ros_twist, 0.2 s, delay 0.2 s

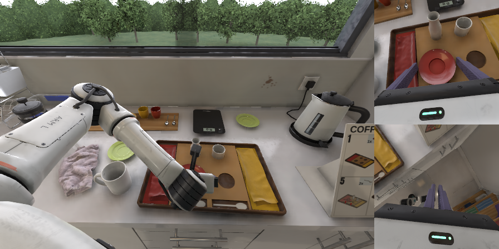R 326 -302 148, 14 -5 -99, -31 -95 0, 10. L 426 157 34, 57 22 -80, 35 -93 0, 128. Base. Head 26 39. Camera 147 37 526, 70 34 -63, 44 -90 0

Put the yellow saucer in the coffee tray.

right_twist: {linear: {x: 0.000, y: 0.000, z: 0.000}, angular: {x: 0.00, y: 0.00, z: 0.00}}
right_gripper: {position: 0.010}
left_twist: {linear: {x: -0.012, y: -0.002, z: 0.079}, angular: {x: 0.00, y: 0.00, z: 0.00}}
left_gripper: {position: 0.128}
cmd_vel: {linear: {x: 0.000, y: 0.000}, angular: {z: 0.00}}
head: {pan: 0.00, tilt: 0.00}
